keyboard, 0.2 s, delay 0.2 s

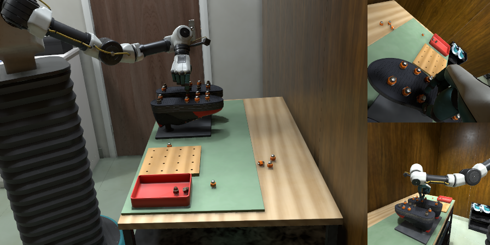R -26 456 1444, 0 100 0, -9 0 -100, 10, tips 9 28 124, 17 62 125, 6 45 63, -10 42 56, -22 42 51. Base. Camera 1439, -3 38 92, 100 9 0

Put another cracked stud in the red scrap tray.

> a13 r4 w13 q4 z2 thumb 1 0 1 little 1 -2 2
